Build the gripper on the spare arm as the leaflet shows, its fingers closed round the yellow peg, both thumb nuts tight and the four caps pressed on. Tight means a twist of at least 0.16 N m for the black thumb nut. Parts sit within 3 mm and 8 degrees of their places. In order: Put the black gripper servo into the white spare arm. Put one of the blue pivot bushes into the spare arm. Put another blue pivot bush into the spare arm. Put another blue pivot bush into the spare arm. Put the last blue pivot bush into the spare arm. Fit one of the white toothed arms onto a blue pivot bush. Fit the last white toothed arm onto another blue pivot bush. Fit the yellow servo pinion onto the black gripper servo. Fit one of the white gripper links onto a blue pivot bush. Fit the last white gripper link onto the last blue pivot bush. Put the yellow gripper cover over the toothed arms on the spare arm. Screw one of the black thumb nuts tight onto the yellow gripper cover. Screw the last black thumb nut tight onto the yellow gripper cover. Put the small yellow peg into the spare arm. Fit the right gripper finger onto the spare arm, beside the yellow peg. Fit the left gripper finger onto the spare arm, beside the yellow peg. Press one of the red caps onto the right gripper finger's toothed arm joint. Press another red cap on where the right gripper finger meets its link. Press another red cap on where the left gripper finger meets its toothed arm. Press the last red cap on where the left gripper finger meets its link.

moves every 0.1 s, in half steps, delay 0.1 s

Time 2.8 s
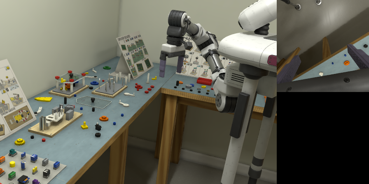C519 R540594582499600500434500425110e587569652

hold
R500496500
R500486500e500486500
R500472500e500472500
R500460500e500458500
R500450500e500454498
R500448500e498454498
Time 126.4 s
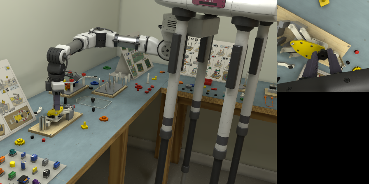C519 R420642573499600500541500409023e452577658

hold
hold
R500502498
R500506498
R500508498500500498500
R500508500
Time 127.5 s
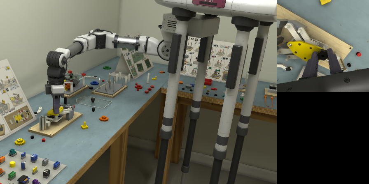C519 R420645573500600500540500409023e452579657

R500502500500546500500e500510502
R500502500500594500500
R500502500500620500500
R500502500500622500500
R500502500500622500500
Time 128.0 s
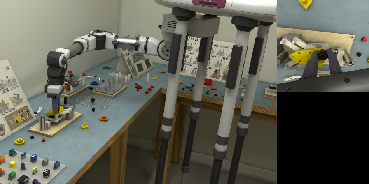C519 R420645573500600500480500402023e452579657

R500502500500624500500
R500502500500624502500
R500502500500622502500
R500502500500622500500
R500502500500622500500
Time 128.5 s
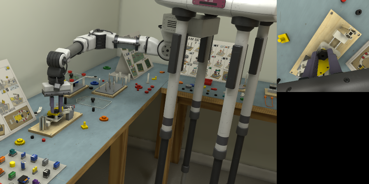C519 R420645573499600500405499470023e452579657

R500502500500622502500
R500502500500622500500
R500502500500624500500e500502500
R500502500500622500500
R500502500500622500500
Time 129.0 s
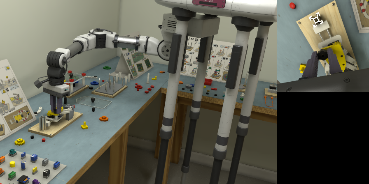C519 R420645573499600500428500569023e452578657

R500502500500622500500
R500502500500624500500e500506502
R500502500500622500500
R500502500500622500500
R500502500502622500500
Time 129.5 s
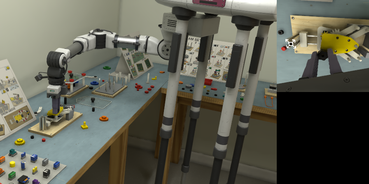C519 R420645573499600500525500597023e452578658

R500502500500624500500
R500502500500622500500
R500502500500622500500
R500502500500614500500
R500502500500576500500
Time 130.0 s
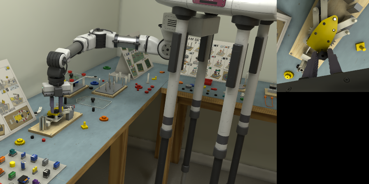C519 R420645573499600500597501525023e452578657

R500502500500532500500
hold
hold
R500502500500500500510
R500502500500500500508
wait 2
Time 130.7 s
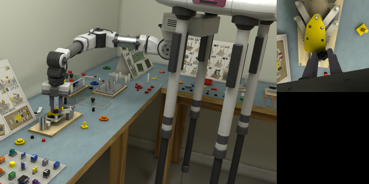C519 R420645573499600500600501501023e452577657

hold
R500498500500498500500
R500498500500490500500
R500498500500450500500
R500500500500406498500
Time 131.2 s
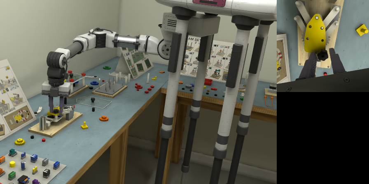C519 R420645573499600500600501507031e452577657

R500500500500382498500
R500500500500376500500
R500500500500374500500
R498498500500374500500
R498498500500374500500
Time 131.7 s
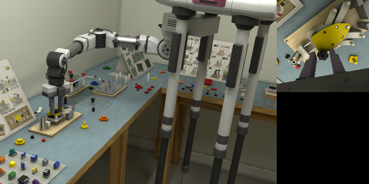C519 R420645573500600501545500589031e452578657

R500500500500374500500
R500500500500374500500
R500500500500376500500
R500500500500376500500
R500500500500374500500
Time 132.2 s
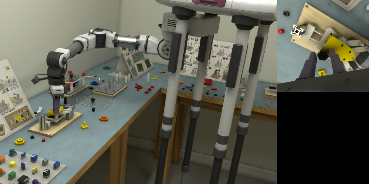C519 R420645573499600501442499582031e452578657

R500500500500374500500
R500500500500374500500
R500500500500374500500
R500500500500374500500
R500500500500376500500
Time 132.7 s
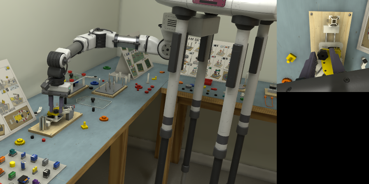C519 R420645573499600500401499486031e452578657

R500500500500376500500
R500500500500374500500
R500500500500374500500
R500500498500374500500
R500500498500374500500
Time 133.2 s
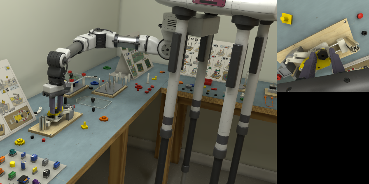C519 R420645573499600499467499406031e452578658

R500500500500374500500
R500500500500384500500e498508498
R500500500500424500500
R500500500500468500500
hold
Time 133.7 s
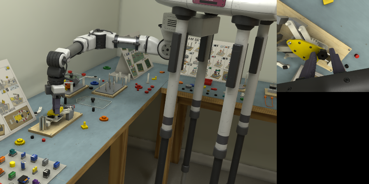C519 R420645573500600499552499414031e452579658

hold
R500500500500500500469
hold
hold
hold
hold
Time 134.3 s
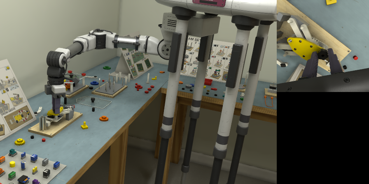C519 R420645573500600499552499415023e452579658

hold
R500500500500508500500
R500500500500548500500
R500502500500594500500
R500502500500620500500
R500502502500626500500
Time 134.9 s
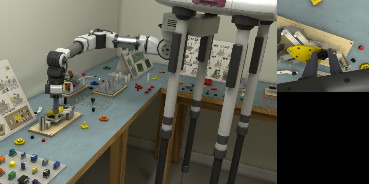C519 R420645573499600499502499400023e452578658

R500502502500626500500
R500502502500626500500
R500502502500626500500e500506502
R500502502500626500500
R500502502500626500500
